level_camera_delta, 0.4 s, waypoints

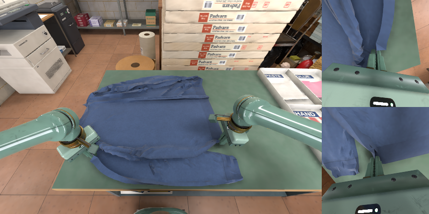R 255 508 242, -5 100 0, 0 0 100, 2. L -266 509 187, 4 100 -3, -65 1 -76, 2. Base. Head 0 50. Camera 1343, 0 77 64, 100 0 0

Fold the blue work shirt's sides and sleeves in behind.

R501501503500500500499 L503501503500500500499 B500500500
